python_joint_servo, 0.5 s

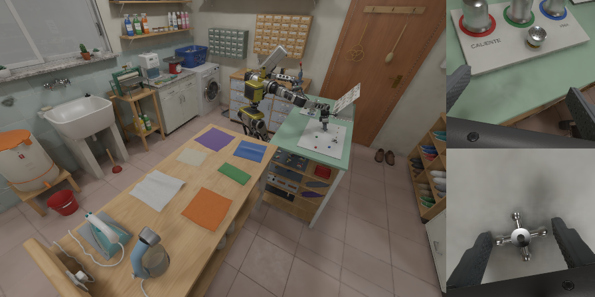R joints 76 110 -94 97 -99 59 43, 268 -643 875, 18 -23 -96, -79 -62 0, 70. L joints 85 5 -93 56 -48 54 116, 519 -142 951, -11 -77 -63, -99 14 0, 110. Torso joints 387. Base. Camera -1332 -1322 1797, 44 64 -63, 83 -56 1
right.servo_j([1.326, 1.922, -1.639, 1.688, -1.731, 1.037, 0.745])
right.gripper.move(0.070)
left.servo_j([1.476, 0.088, -1.615, 0.975, -0.841, 0.945, 2.019])
left.gripper.move(0.110)
torso.move(0.387)
base.move(0.000, 0.000, 0.000)

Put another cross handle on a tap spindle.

right.servo_j([1.323, 1.921, -1.645, 1.686, -1.731, 1.026, 0.740])
right.gripper.move(0.065)
left.servo_j([1.476, 0.088, -1.615, 0.975, -0.840, 0.945, 2.018])
